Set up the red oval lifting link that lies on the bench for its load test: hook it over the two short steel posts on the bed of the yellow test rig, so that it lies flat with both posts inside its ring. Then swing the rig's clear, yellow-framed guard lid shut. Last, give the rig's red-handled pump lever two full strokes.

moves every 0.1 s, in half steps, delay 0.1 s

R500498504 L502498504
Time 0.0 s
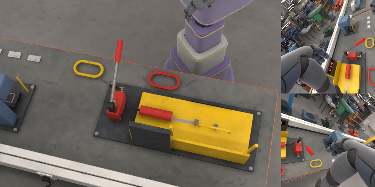C564 R482836545500600500414500449083t517489604i526592607m507592607e465801625 L535819496500600500586500551083t517511604i526408607m507408607e626798494

R500502504 L502502504
R502514504e503512501 L500514504e502508508
R502530504e503528501 L501528506e504520512
R503544505e501540502 L503542505e505532509
R500548504e498540501 L502548504e505536504
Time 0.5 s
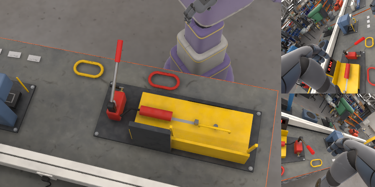C564 R482841545500600500414500449083t517489604i526592607m507592607e466804625 L535824496500600500586500551083t517511604i526408607m507408607e627800495

R500544504e500538500 L500544504e502536504
R500540504e500540500 L500540504e500536504
R502540504e500540500 L502538504e500536504
R502540504e500540500 L502538504e500536504
R503536505e500538500 L500538504e499536503
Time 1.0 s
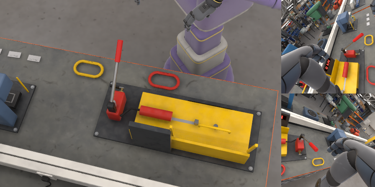C564 R481852545500600500414500449083t517489604i526592607m507592607e465815625 L535835496500600500586500551083t517511604i526408607m507408607e628810497

R503534505e500538500 L500536504e499536503
R500528504e503534501 L503528505e499532507
R500514504e503522501 L503514505e499520507
hold
R502496504
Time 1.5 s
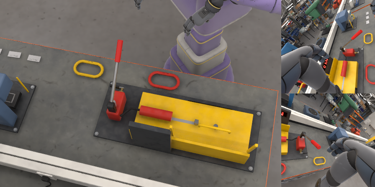C564 R482861545500600500414500449083t517489604i526592607m507592607e466824625 L535844496500600500586500551083t517511604i526408607m507408607e628819498

hold
hold
hold
Lt500502499i500498499m500498499
Lt500509496i500491495m500491495
Lt500515491i500485490m500488492
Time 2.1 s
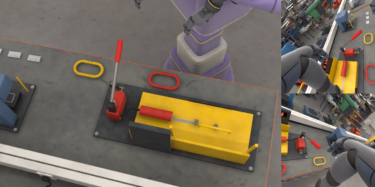C564 R482861545500600500414500449083t517489604i526592607m507592607e466824625 L535844496500600500586500551083t517512604i526407606m507407606e628819498

Lt499516488i500482487m500482487
Lt499512490i500486490
Lt499507493m500491493
Lt501504496
Lt501502498i500499499m500499499
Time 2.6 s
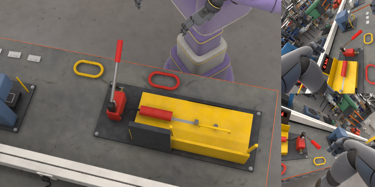C564 R482861545500600500414500449083t517489604i526592607m507592607e466824625 L535844496500600500586500551083t516530591i526387593m507387593e628819498

hold
L501498502
L502500499
L502506492502498499500
L505512484
L507520476504498498500
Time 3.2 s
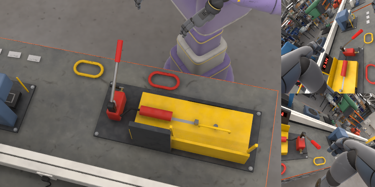C564 R482861545500600500414500449083t517489604i526592607m507592607e466824625 L535845495500600501586500552083t517531590i526387592m507387592e628820497

L508526468505496497500
L508536464507494496500
L509546461506494494500e497548472
L510554459508496494500
L509566457510496493500
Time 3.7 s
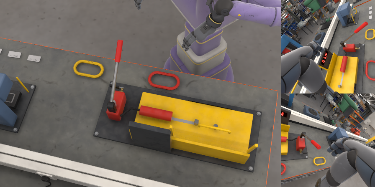C564 R482861545500600500414500449083t517489604i526592607m507592607e466824625 L537855484503600507583493555083t517531590i526387592m507387592e628829492

L510576459509496491500
L510588463510498488500e490570473
L508598468511498487500e483582473
L505610475513498486500e481586476
L504618482514498484500e479586482
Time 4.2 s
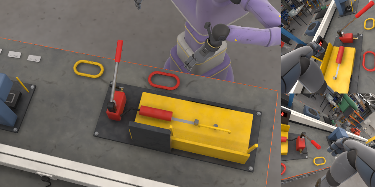C564 R482861545500600500414500449083t517489604i526592607m507592607e466824625 L539879474513597518581479555083t517531590i526387592m507387592e626848485

L502624492511500483500e477590487
L496628502509498482500e473596492
L492628511507494483500e462602497
L483626516505490484500
L477624521501486486500
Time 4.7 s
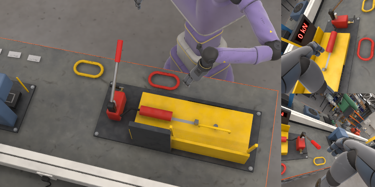C564 R482861545500600500414500449083t517489604i526592607m507592607e466824625 L539914472527592529574461555083t517531590i526387592m507387592e619872482

L469616523495480487500e454592515
L465608528490476489500e450592522
L460600530487474493500e450588529
L457590534485472497500e450580533
L456578537482472500500e451570535
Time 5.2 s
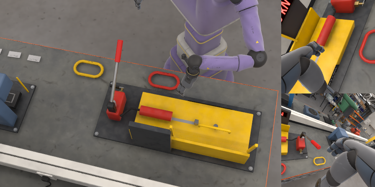C564 R482861545500600500414500449083t517489604i526592607m507592607e466824625 L529944479530591530557458571083t517531590i526387592m507387592e606897486

L454568540481476503500e452564537
L453556543480478504500e451558540
L450546547480478506500
L451536549482480509500
L452530550482484509500
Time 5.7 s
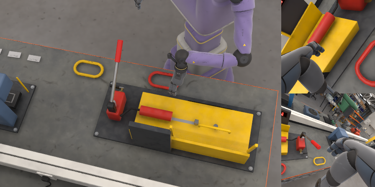C564 R482861545500600500414500449083t517489604i526592607m507592607e466824625 L516961489521596520540473588083t517531590i526387592m507387592e593914497

L455522551481486512500
L458514549484486513500
L462508547486488512500
L463504545486490512500
L469500539489492513500
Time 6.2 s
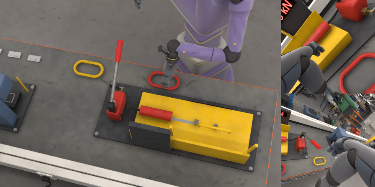C564 R482861545500600500414500449083t517489604i526592607m507592607e466824625 L503966501509599507530490595083t517531590i526387592m507387592e583923507

L475496534490494512500
L479496529493494508500
L483496523495496507500
L490496515496498505500
L496496509
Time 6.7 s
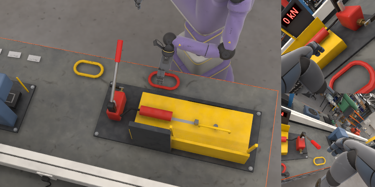C564 R482861545500600500414500449083t517489604i526592607m507592607e466824625 L497966508500600500525500597083t517531590i526387592m507387592e577926514

hold
hold
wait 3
L502494504
hold
hold
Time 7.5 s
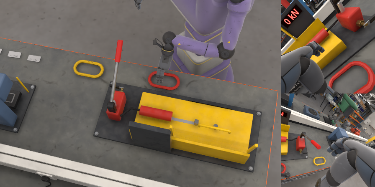C564 R482861545500600500414500449083t517489604i526592607m507592607e466824625 L496966509500600500525500597083t517531590i526387592m507387592e577927514

L504508503501500502500
L505522504503500501500
L506538506504500500500
L506550508506500499500
L506560508506500499500
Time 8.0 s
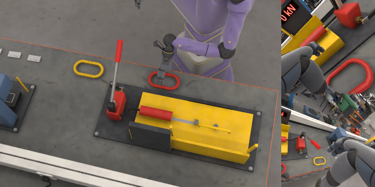C564 R482861545500600500414500449083t517489604i526592607m507592607e466824625 L497972510500600502525498597083t517531590i526387592m507387592e578927516

L505562504506498499500
L505560504506500499500
L502556504504500500500
L502542504
L501528502
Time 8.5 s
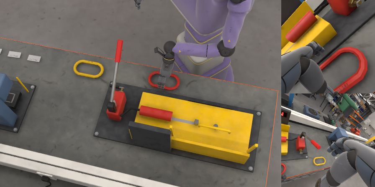C564 R482861545500600500414500449083t517489604i526592607m507592607e466824625 L498989511501600508525492597083t517531590i526387592m507387592e578930520

L501512502
hold
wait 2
L501500502
L501504502
L501506502
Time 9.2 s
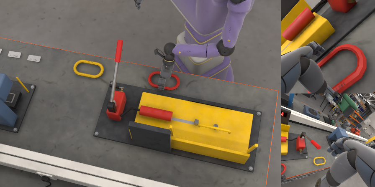C564 R482861545500600500414500449083t517489604i526592607m507592607e466824625 L498992511501600508525492597083t517531590i526387592m507387592e578930521

L503508501
L504508503502500499500
L504508503
L503508501
L503508501
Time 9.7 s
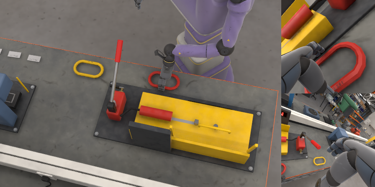C564 R482861545500600500414500449083t517489604i526592607m507592607e466824625 L498994511502600508525491597083t517531590i526387592m507387592e578930522

L501508502
L501496502
hold
hold
hold
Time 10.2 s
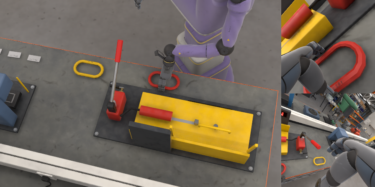C564 R482861545500600500414500449083t517489604i526592607m507592607e466824625 L498995511502600508524492597083t517531590i526387592m507387592e577931522

hold
hold
L502498504
L503498505
L504498507
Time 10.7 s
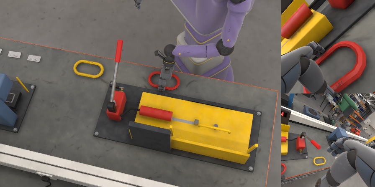C564 R482861545500600500414500449083t517489604i526592607m507592607e466824625 L498995511502600508524492597083t517531590i526387592m507387592e577931522

L504500507
L502502504501502497500
L501502502
L501502502502500499500
hold
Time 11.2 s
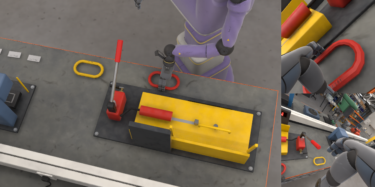C564 R482861545500600500414500449083t517489604i526592607m507592607e466824625 L498996511503600509525491596083t517531590i526387592m507387592e577931522

L501500502
hold
hold
hold
L501500502
L501500502501500502500
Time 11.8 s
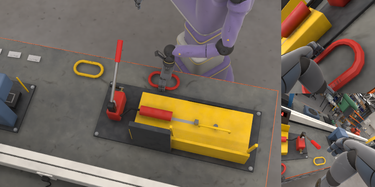C564 R482861545500600500414500449083t517489604i526592607m507592607e466824625 L498997511503600509525490596083t517531590i526387592m507387592e577931523

L501500502
L503500501
hold
hold
Lt495498502i500505506m500505506
Lt490491508
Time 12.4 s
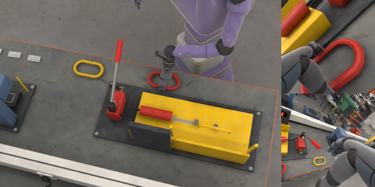C564 R482861545500600500414500449083t517489604i526592607m507592607e466824625 L498997511502599510525490596083t517531590i526387592m507387592e577931523

Lt492483511i500505506m500505506
L503500505502500499500t493483510i500505506m500505506
Lt498482507i500506506m500506506
Lt499486505i500506506m500506506
Lt499485503i500507506m500507506
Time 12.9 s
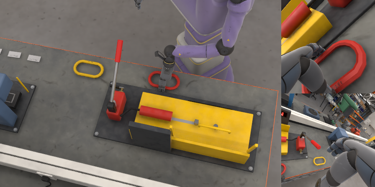C564 R482861545500600500414500449083t517489604i526592607m507592607e466824625 L498996510502600509525491596083t507514602i526389598m507389598e577931522

Lt496485502i500509506m500509506
L503506505t496486502i500510506m500510506
Lt497488503
Lt498488503
hold
Lt501492503i500507504m500506504
Lt500497502i500502501m500502501
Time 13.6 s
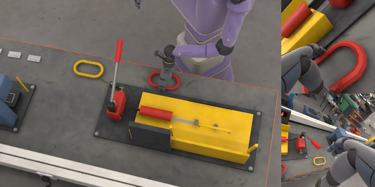C564 R482861545500600500414500449083t517489604i526592607m507592607e466824625 L498996510501600508524492597083t506512601i526389600m507389600e577931522

Lt500501500i500499499m500499499
Lt498503498i500497497m500497497
Lt498505497i500496496m500497497
Lt505512492i500490487m500491487
Lt509513493i500495489m500495489
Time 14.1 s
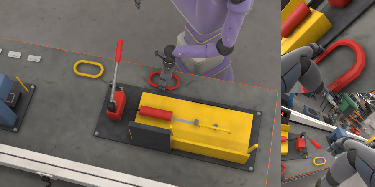C564 R482861546500600500414500449083t517489604i526592607m507592607e466824625 L498997511502600509525491596083t505516599i526386596m507386596e577931523

Lt508511494i500497492m500498492
Lt505508495i500501496m500500496
Lt504503498i500506503m500506503
Lt504496504i500508507m500508507
Lt503496503i500507507m500507507
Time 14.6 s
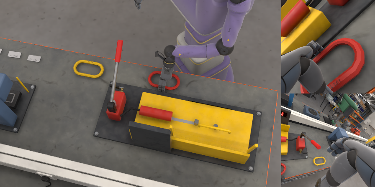C564 R482861545500600500414500449083t517489604i526592607m507592607e466824625 L498997511502599510525489596083t515529592i526386590m507386590e577931523

Lt502497502i500504505m500504505
Li500498499m500498499
Li500497498m500497498
hold
Li500505503m500504502
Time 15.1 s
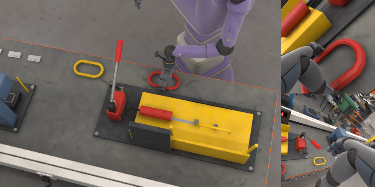C564 R482861545500600500414500449083t517489604i526592607m507592607e466824625 L498997511502599510525490596083t517525595i526388593m507388593e577931522

Li500507504
Li500506504
Li500505503m500503502
hold
Lt500499500
Li500504502
Lm500502501
Lt500499501
hold
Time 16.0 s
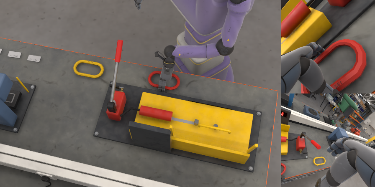C564 R482861545500600500414500449083t517489604i526592607m507592607e466824625 L498997511502599510525490596083t517524596i526391595m507391595e577931522

hold
Li500504502
hold
Lm500502502
hold
Li500504502
Li500504502
Lm500502501
Li500504502
hold
hold
hold
hold
hold
hold
Lm500502501
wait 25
Lt501501501
Lt505497504
Lt505489507
Lt502485507
Lt498482506
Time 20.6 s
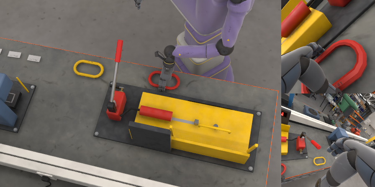C564 R482861545500600500414500449083t517489604i526592607m507592607e466824625 L498997510502600510525490596083t522519601i526392596m507392596e577931522

Lt497486504
Lt504489504
Lt502491503i500506503m500504502
Lt502492503
Lt504492502
Lt503492503
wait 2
L502498504
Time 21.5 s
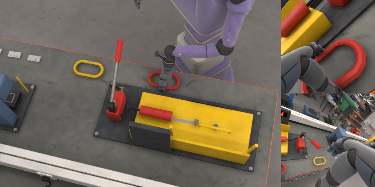C564 R482861545500600500414500449083t517489604i526592607m507592607e466824625 L498997511502599510525490596083t523513603i526391595m507391595e577931522

hold
L502494504
L502492504
L501490502
L501488502
L499486503
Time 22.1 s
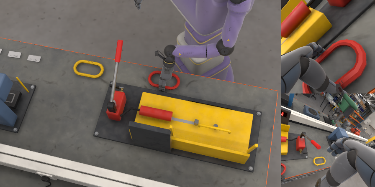C564 R482861545500600500414500449083t517489604i526592607m507592607e466824625 L499996511503599511525489596083t524512603i526392596m507392596e578931522

L499486503t504494502
L501486502t506495501
Lt506494502
L502494504t500493502
Lt494492502
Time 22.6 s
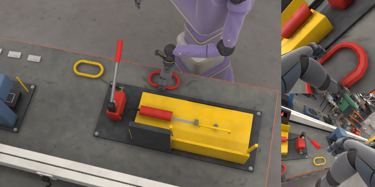C564 R482861545500600500414500449083t517489604i526592607m507592607e466824625 L498994511502599511525489596083t529509604i526394597m507394597e578930522

Lt487491502
hold
Lt494505498i500502501m500501500
L504498503t496507497i500504502m500502501
L505496504t498509496i500503501m500501500
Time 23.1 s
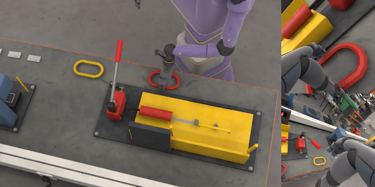C564 R482861545500600500414500449083t517489604i526592607m507592607e466824625 L498993511502599511525489596083t519507605i526394597m507394597e578930522

L503488505m500501501
L502482508498500501500i500503502
L502478508494500501500
L502478508488500504500t500499500i500502501
L504480512487500505500t500503499i500503503m500503503
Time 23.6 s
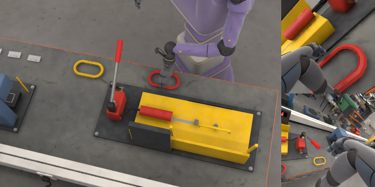C564 R482861545500600500414500449083t517489604i526592607m507592607e466824625 L499990512502600508525492597083t517514601i526396598m507396598e579931521

L505482513488500502500t500495503i500510507m500510507
L504482516488500502500i500510507m500510507
L504486520486500503500i500512506m500512506
L505490522486500503500i500512503m500512503
L506494524488500502500t500495501i500512501m500512501
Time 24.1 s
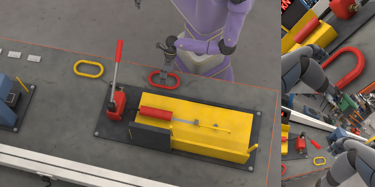C564 R482861545500600500414500449083t517489604i526592607m507592607e466824625 L499986516499600495525505597083t517510604i526408606m507408606e580932524

L507500521488500504500t500493501i500513500m500513500
L506504520488500504500i500505500m500505500
L504508516488500504500t500494500i500505500m500505500
L503512514488500504500t500494500i500503500m500503500
L504510507490500503500t500490501i500507500m500504500
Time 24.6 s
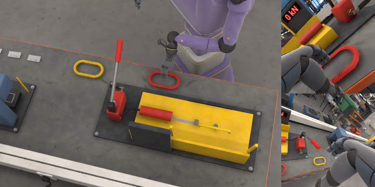C564 R482861545500600500414500449083t517489604i526592607m507592607e466824625 L500987520496599484525516596065t517501605i526420607m507420607e580933527

L502506504494500501500t500477500i500516499m500509500
L502502504t500499500i500501500m500501500
Li500497500m500497500
hold
hold
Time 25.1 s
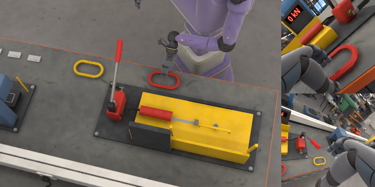C564 R482861545500600500414500449083t517489604i526592607m507592607e466824625 L501989520495598481525520595054t517494606i526425607m507425607e580934529

Lt500494500i500507500m500507500
L502500499t500488500i500512500m500512500
L502502499502500499500i500512500m500512500e494496492
L502504499504500498500i500505499m500502499
L500504500506500499500t500498500i500503500m500503500
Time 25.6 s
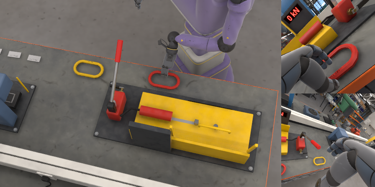C564 R482861545500600500414500449083t517489604i526592607m507592607e466824625 L501989520495598481525519595039t517487606i526433607m507433607e580933528

L500506500506500499500t500497499i500505499m500503499
L502506499504500500500t501485497i500514497m500508499
L500506500506500499500t500495500i500504500m500502500
L500508500t499502501i500498501m500498501
L500506500502500499500
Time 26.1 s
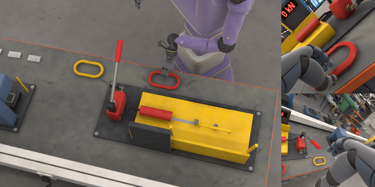C564 R482861545500600500414500449083t517489604i526592607m507592607e466824625 L501992520496599487525513596021t518477605i526441606m507441606e580933528

L503506501502500499500
L501508502
L501508502i500499500m500499500
L501504502t500501500
L501502502
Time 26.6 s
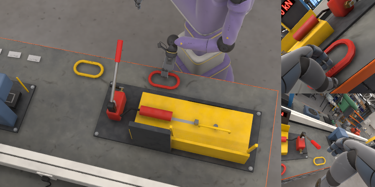C564 R482861545500600500414500449083t517489604i526592607m507592607e466824625 L501995520497599488525512596032t516483606i526436607m507436607e579933528

hold
L501498502
Lt501501500
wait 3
Lt501501500
L503498501t500495500i500505500m500505500
L503498501502500499500
L503498501504500500500i500505500m500505500
L502498499506500499500t500495500i500505500m500505500
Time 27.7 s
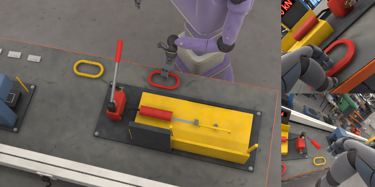C564 R482861545500600500414500449083t517489604i526592607m507592607e466824625 L501995520497599489525511596026t517481606i526439607m507439607e579933528

Lt500496500i500505500m500505500
Lt500496500i500505500m500505500
Lt500501500i500505500m500505500
Li500505500m500505500
Li500501500m500506500
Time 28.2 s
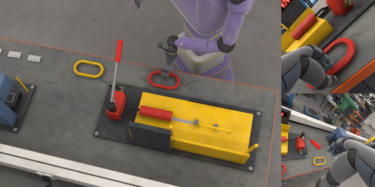C564 R482861546500600500414500449083t517489604i526592607m507592607e466824625 L501995519498600492525509596016t517478606i526446607m507446607e580933528

Lt501487497i500506497m500503498
Lt502474491i500513493m500506496
Lt504465485i500520489m500510495
Li500520489m500511495
Li500521489
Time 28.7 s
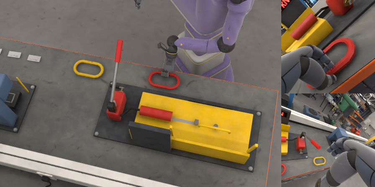C564 R482861546500600500414500449083t517489604i526592607m507592607e466824625 L501995519498600492525508596012t517475605i526448606m507448606e580933528

Lm500512495
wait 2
L500494500
L500492500
L500488500
L501482502
L501480502
L502478504
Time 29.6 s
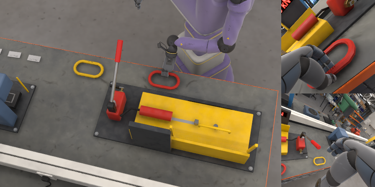C564 R481861545500600500414500449083t517489604i526592607m507592607e466824625 L501993519498600492525508597012t517475605i526447607m507447607e580933527

L502478504
L499474503
L501474502t504470487i500523487m500514493
L501476502
L501482502
